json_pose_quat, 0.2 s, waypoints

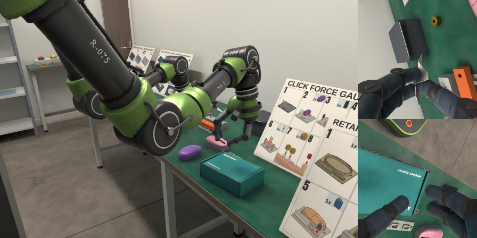R 527 75 148, -32 34 -89, -65 61 46, 20, tips 0 -19 146, 12 18 147, -12 18 147. L 641 395 142, 83 -10 -54, -50 28 -82, 0, tips 0 7 145, 12 -4 146, -12 -6 146. Base. Camera 154 -615 505, 30 89 -35, 94 -33 -5
{"right": {"position": [0.527, 0.075, 0.148], "rotation": [0.083, 0.383, -0.892, -0.224], "gripper": 0.020, "thumb": [0.000, -0.019, 0.146], "index": [0.012, 0.018, 0.147], "middle": [-0.012, 0.018, 0.147]}, "left": {"position": [0.641, 0.395, 0.142], "rotation": [0.354, -0.507, 0.716, -0.323], "gripper": 0.000, "thumb": [0.000, 0.007, 0.145], "index": [0.012, -0.004, 0.146], "middle": [-0.012, -0.006, 0.146]}, "base": [0.000, 0.000, 0.000]}

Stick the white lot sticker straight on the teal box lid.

{"right": {"position": [0.527, 0.074, 0.148], "thumb": [0.000, -0.019, 0.145]}, "left": {"position": [0.588, 0.440, 0.158], "rotation": [0.273, -0.420, 0.819, -0.280], "thumb": [0.000, 0.003, 0.144], "index": [0.012, -0.001, 0.145], "middle": [-0.012, -0.003, 0.145]}}
